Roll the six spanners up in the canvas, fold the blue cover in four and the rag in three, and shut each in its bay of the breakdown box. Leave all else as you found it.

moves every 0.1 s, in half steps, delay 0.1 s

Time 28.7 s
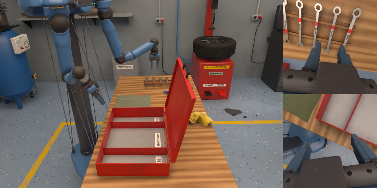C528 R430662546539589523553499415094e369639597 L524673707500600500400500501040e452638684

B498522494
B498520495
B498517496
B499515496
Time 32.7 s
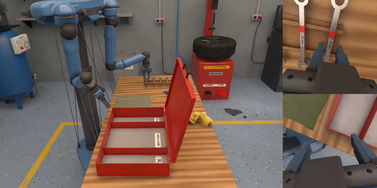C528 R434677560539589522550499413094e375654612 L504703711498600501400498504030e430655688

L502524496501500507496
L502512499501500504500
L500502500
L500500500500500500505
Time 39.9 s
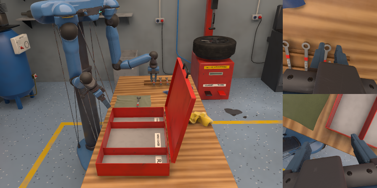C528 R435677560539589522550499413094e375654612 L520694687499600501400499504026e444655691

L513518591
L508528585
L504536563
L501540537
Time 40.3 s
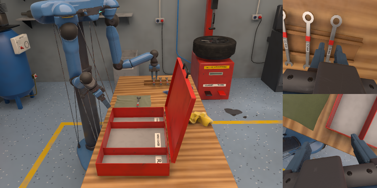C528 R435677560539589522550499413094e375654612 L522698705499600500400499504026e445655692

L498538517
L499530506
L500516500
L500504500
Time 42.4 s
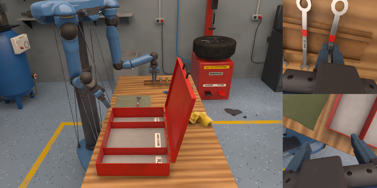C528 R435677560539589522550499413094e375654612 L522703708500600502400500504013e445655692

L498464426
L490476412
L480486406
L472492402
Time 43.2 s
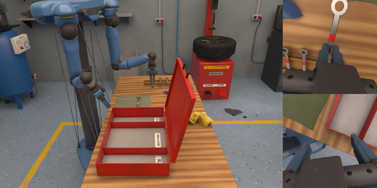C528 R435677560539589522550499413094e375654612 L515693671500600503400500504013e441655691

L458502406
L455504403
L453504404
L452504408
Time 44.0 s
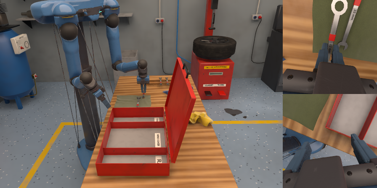C528 R435677560539589522550499413094e375654612 L496695630501600502400501505013e444655688

L458518439
L468526456
L480528475
L489526489498500501500
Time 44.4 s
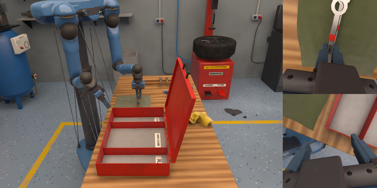C528 R435677560539589522550499413094e375654612 L487699617501600502400501505013e445655683

L495516496
hold
hold
L502512499
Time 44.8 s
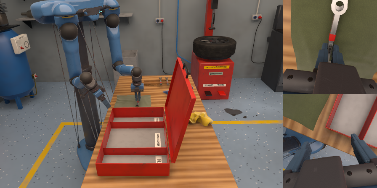C528 R435677560539589522550499413094e375654612 L485703615500600501400500505013e445655683

L500522497
L499520498
L497514500
L497508500
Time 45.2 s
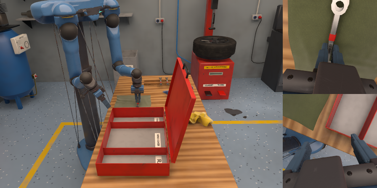C528 R435677560539589522550499413094e375654612 L485706615500600501400500505013e445655683

hold
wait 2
L500500500500500500514
L500500500500500500508
hold
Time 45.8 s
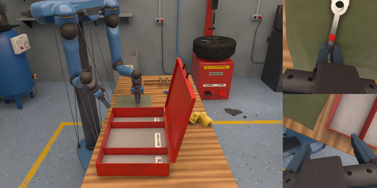C528 R435677560539589522550499413094e375654612 L485708615500600501400500505013e445655683

hold
hold
hold
hold
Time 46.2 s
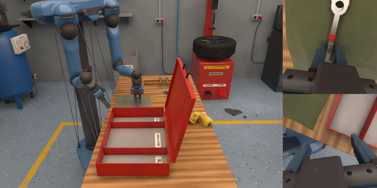C528 R435677560539589522550499413094e375654612 L485708615500600501400500505021e445655683

hold
L501480502
L504460505
L516454518
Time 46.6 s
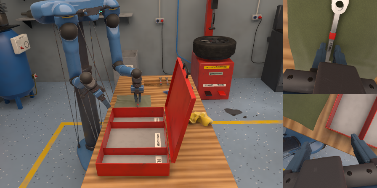C528 R435677560539589522550499413094e375654612 L485704615500600501400500505021e445655683

L530454535
L541460556
L551470575
L552480583
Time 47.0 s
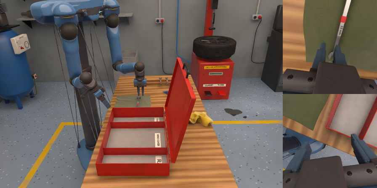C528 R435677560539589522550499413094e375654612 L494694627500600501400500505021e445655686

L548486584502498499504
L548494582
L548500582
L550502583
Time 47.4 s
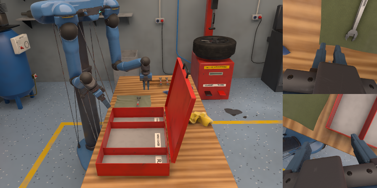C528 R435677560539589522550499413094e375654612 L503693643500600501400500505021e443655689

L551500585
L551500585
L548500584
L549502586
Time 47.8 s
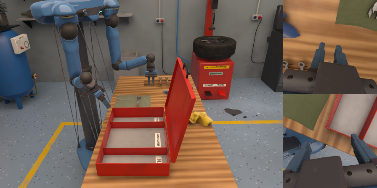C528 R435677560539589522550499413094e375654612 L514693662500600501400500505025e443655690

L550506588
L551506585
L551508582
L551512585501498502500
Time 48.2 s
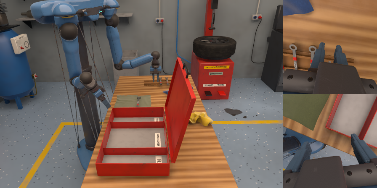C528 R435677560539589522550499413094e375654612 L525694681500600501400500505025e447655690

L549516586
L542522584502500499500
L533528575
L521538557
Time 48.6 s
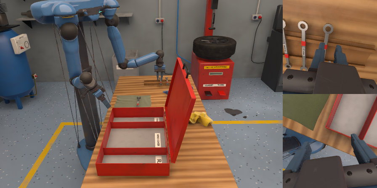C528 R435677560539589522550499413094e375654612 L535699702499600501400499504025e457653693

L512544539
L506540521
L503530510
L502516503
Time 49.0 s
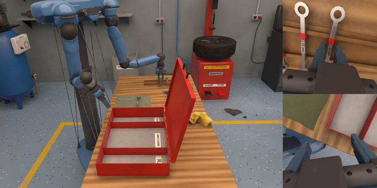C528 R435677560539589522550499413094e375654612 L537707707500600501400499504025e459653694

L500504500
hold
hold
L500500500500498500495
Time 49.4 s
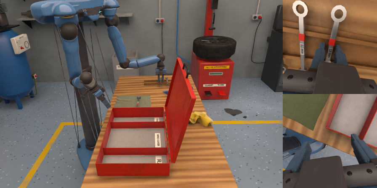C528 R435677560539589522550499413094e375654612 L537708707500600501400500504025e458653694

hold
L500500500500500500500
L500500500500500500495
hold
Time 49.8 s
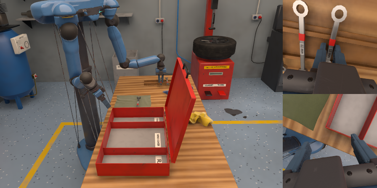C528 R435677560539589522550499413094e375654612 L537708707500600501400500503016e458653694

L500498500500500500495
hold
L500498500500500500496
hold
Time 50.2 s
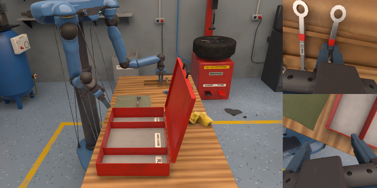C528 R435677560539589522550499413094e375654612 L537708707500600501400500503012e459653694

hold
L500500500
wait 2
L499482498
L495462494
L491454479
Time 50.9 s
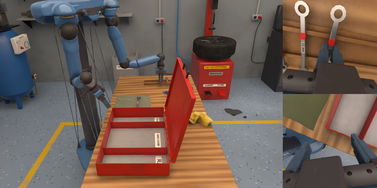C528 R435677560539589522550499413094e375654612 L537705707500600501400500503012e459653694

L485454461
L473462440500502500500
L464474424
L462482418
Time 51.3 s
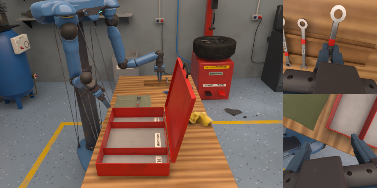C528 R435677560539589522550499413094e375654612 L532696696500600502400500504012e455654692

L460484417
L455488416
L452494416
L455496416
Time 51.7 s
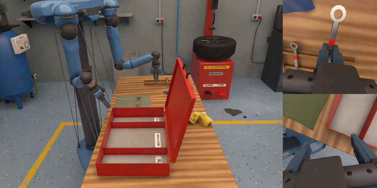C528 R435677560539589522550499413094e375654612 L522693675500600502400500504012e446655690

L456498418
L455500419
L450504417498502501500
L449504418
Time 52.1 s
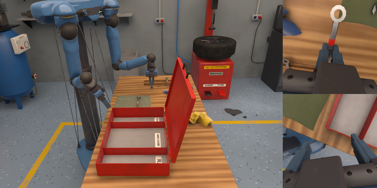C528 R435677560539589522550499413094e375654612 L513693659500600502400500504012e443655690

L449502421
L449504421
L452506418
L455506419
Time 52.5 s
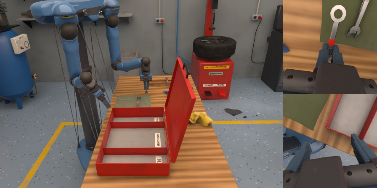C528 R435677560539589522550499413094e375654612 L501694641500600502400500505012e442655690

L454506422
L454510424
L456512428
L463520440
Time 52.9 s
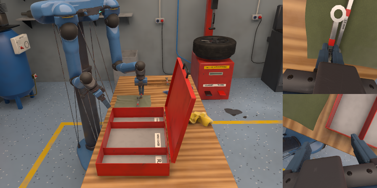C528 R435677560539589522550499413094e375654612 L491696624500600502400500505012e444655686

L470526452
L479528470
L489526486
L496514495
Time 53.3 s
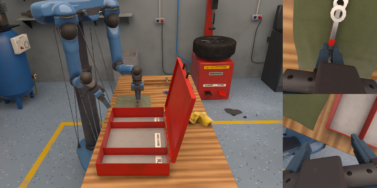C528 R435677560539589522550499413094e375654612 L485702615500600502400500505012e445655683

hold
L500500500500502500500
hold
hold
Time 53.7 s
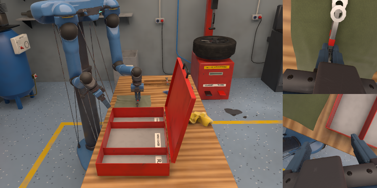C528 R435677560539589522550499413094e375654612 L485703615500600501400500506012e445655683

L499512498
L498522497
L498520497
L499512498
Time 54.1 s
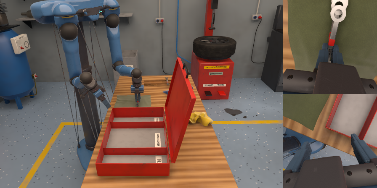C528 R435677560539589522550499413094e375654612 L485706614500600502400500506012e445655683

hold
L500500500500500500515
L500500500500500500508
hold
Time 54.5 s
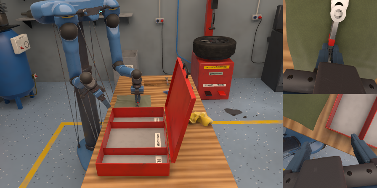C528 R435677560539589522550499413094e375654612 L485707614500600501400500506017e445655683

hold
L500498500500500500495
hold
hold
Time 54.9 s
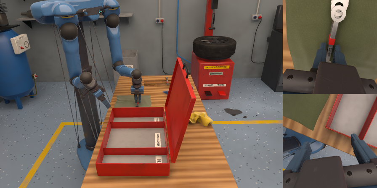C528 R435677560539589522550499413094e375654612 L485707614500600501400500506022e445655683

hold
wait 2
L501480504
L506460511500500500503
L519450521
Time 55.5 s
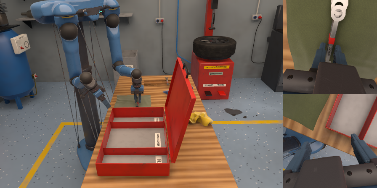C528 R435677560539589522550499413094e375654612 L485704615500600501400500506022e445655683

L533450535
L547462554500498500495
L557474567
L563484575
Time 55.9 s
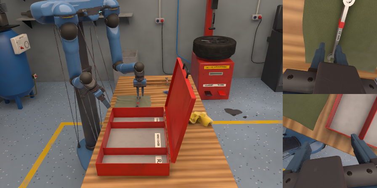C528 R435677560539589522550499413094e375654612 L493694624500600501400500505025e445655685

L564490579502500499506
L564492579502500499500
L564494579
L562496583
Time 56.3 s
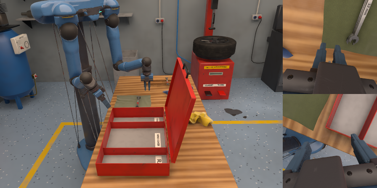C528 R435677560539589522550499413094e375654612 L506692640500600501400500505020e446655687

L561496585
L562498586502500499505
L562502586502498499503
L562508586
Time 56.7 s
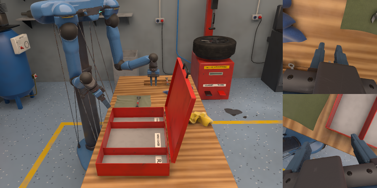C528 R435677560539589522550499413094e375654612 L519691659500600501400500505026e449655688

L564510585
L561508585
L560504583
L559504586
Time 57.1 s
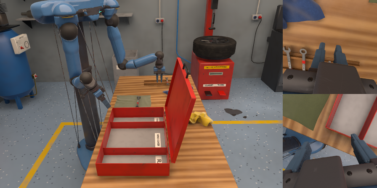C528 R435677560539589522550499413094e375654612 L533693678499600501400499504024e457654689

L558506587
L552510583
L546516578
L538522565
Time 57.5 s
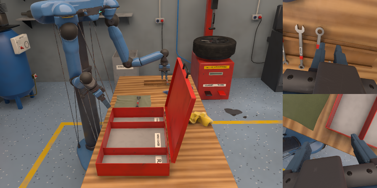C528 R435677560539589522550499413094e375654612 L546695699499600501400499504024e469650694

L528526549
L518528529
L509526511
L502516503
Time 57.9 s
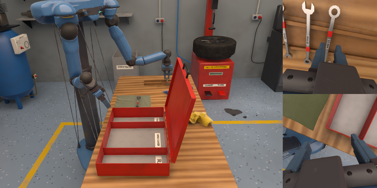C528 R435677560539589522550499413094e375654612 L551700708500600501400499504024e473649696

hold
hold
hold
L503512498
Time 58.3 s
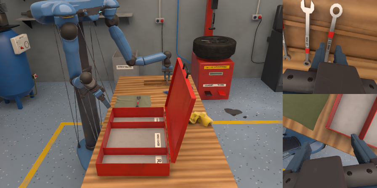C528 R435677560539589522550499413094e375654612 L551702708500600501400500504024e473649696

L505524496
L505522496
L504512499
L500504500
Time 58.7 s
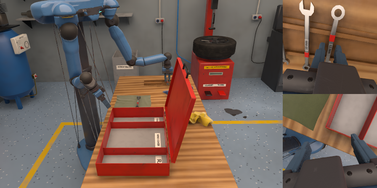C528 R435677560539589522550499413094e375654612 L552706708500600501400500504024e473649696

hold
L500500500500500500495
hold
hold
